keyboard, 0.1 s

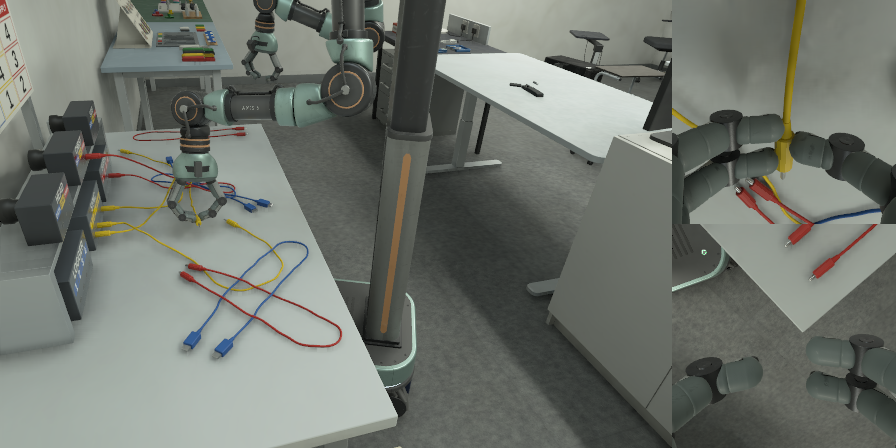R -216 413 1506, -9 100 0, -92 -8 38, 24, tips 0 -21 130, 12 20 130, -12 20 131. L -274 540 853, -1 96 -28, 92 12 38, 4, tips 0 12 130, 12 -8 130, -12 -10 131. Base. Camera 580, 2 53 85, 100 -5 0

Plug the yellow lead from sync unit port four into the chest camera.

L> x4
